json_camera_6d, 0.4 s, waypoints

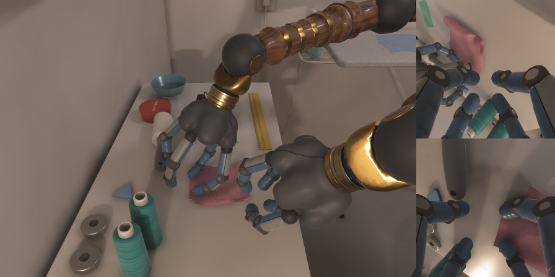R -53 82 705, -42 84 34, 78 53 -34, 66, tips 0 -44 178, 40 0 177, 0 42 178, -41 0 178. L 90 100 563, -43 33 84, 78 61 16, 32, tips 0 26 179, 26 0 179, 0 -26 179, -26 0 179. Camera 504, -3 -82 -58
{"right": {"position": [-0.053, 0.082, 0.705], "rotation": [0.465, -0.124, 0.876, 0.778, 0.529, -0.339], "gripper": 0.066, "thumb": [0.000, -0.044, 0.178], "index": [0.040, 0.000, 0.177], "middle": [0.000, 0.042, 0.178], "ring": [-0.041, 0.000, 0.178]}, "left": {"position": [0.090, 0.100, 0.563], "rotation": [0.455, -0.722, 0.522, 0.778, 0.607, 0.160], "gripper": 0.032, "thumb": [0.000, 0.026, 0.179], "index": [0.026, 0.000, 0.179], "middle": [0.000, -0.026, 0.179], "ring": [-0.026, 0.000, 0.179]}}

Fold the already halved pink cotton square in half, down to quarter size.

{"right": {"position": [-0.051, 0.085, 0.706], "rotation": [0.458, -0.187, 0.869, 0.775, 0.562, -0.288], "gripper": 0.065, "thumb": [0.000, -0.042, 0.179], "index": [0.043, 0.000, 0.179], "middle": [0.000, 0.043, 0.179], "ring": [-0.043, 0.000, 0.179]}, "left": {"position": [0.090, 0.100, 0.563], "rotation": [0.454, -0.722, 0.522, 0.778, 0.607, 0.162], "gripper": 0.032, "thumb": [0.000, 0.026, 0.179], "index": [0.026, 0.000, 0.179], "middle": [0.000, -0.026, 0.179], "ring": [-0.026, 0.000, 0.179]}}
